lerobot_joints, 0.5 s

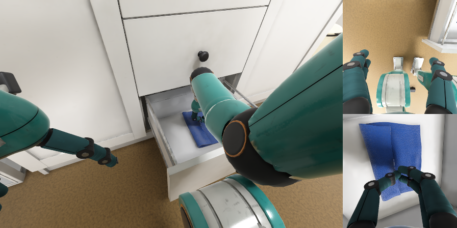R joints 57 -7 39 77 -30 -70 83, 499 -317 162, 7 -25 -97, -17 -96 23, 0, tips 0 -6 144, 12 4 144, -12 4 144. L joints 70 42 -58 144 -135 115 7, 298 95 415, 0 0 -100, -1 -100 0, 126, tips 0 75 145, 12 -74 147, -12 -74 147. Torso joints 108. Camera 164 -30 626, 65 -26 -72, -37 -93 0
{"right_j1.pos": 57.5, "right_j2.pos": -7.2, "right_j3.pos": 39.2, "right_j4.pos": 76.6, "right_j5.pos": -29.6, "right_j6.pos": -70.5, "right_j7.pos": 83.3, "right_grip.pos": 0, "right_thumb_x.pos": 0.0, "right_thumb_y.pos": -6.0, "right_thumb_z.pos": 143.8, "right_index_x.pos": 11.5, "right_index_y.pos": 4.2, "right_index_z.pos": 143.7, "right_middle_x.pos": -11.5, "right_middle_y.pos": 4.0, "right_middle_z.pos": 143.8, "left_j1.pos": 69.8, "left_j2.pos": 42.3, "left_j3.pos": -58.0, "left_j4.pos": 143.6, "left_j5.pos": -135.0, "left_j6.pos": 114.7, "left_j7.pos": 7.1, "left_grip.pos": 100, "left_thumb_x.pos": 0.0, "left_thumb_y.pos": 75.1, "left_thumb_z.pos": 145.4, "left_index_x.pos": 11.5, "left_index_y.pos": -74.0, "left_index_z.pos": 146.5, "left_middle_x.pos": -11.5, "left_middle_y.pos": -74.0, "left_middle_z.pos": 146.5, "t1.pos": 107.9}

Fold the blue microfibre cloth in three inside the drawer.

{"right_j1.pos": 60.1, "right_j2.pos": 3.1, "right_j3.pos": 46.5, "right_j4.pos": 68.5, "right_j5.pos": -13.9, "right_j6.pos": -75.0, "right_j7.pos": 71.7, "right_grip.pos": 19, "right_thumb_x.pos": 0.0, "right_thumb_y.pos": -20.8, "right_thumb_z.pos": 145.7, "right_index_x.pos": 11.5, "right_index_y.pos": 20.0, "right_index_z.pos": 146.6, "right_middle_x.pos": -11.5, "right_middle_y.pos": 19.8, "right_middle_z.pos": 146.7, "left_j1.pos": 69.8, "left_j2.pos": 42.3, "left_j3.pos": -58.0, "left_j4.pos": 143.6, "left_j5.pos": -135.0, "left_j6.pos": 114.7, "left_j7.pos": 7.1, "left_grip.pos": 100, "left_thumb_x.pos": 0.0, "left_thumb_y.pos": 75.1, "left_thumb_z.pos": 145.4, "left_index_x.pos": 11.5, "left_index_y.pos": -74.1, "left_index_z.pos": 146.5, "left_middle_x.pos": -11.5, "left_middle_y.pos": -74.1, "left_middle_z.pos": 146.5, "t1.pos": 107.9}
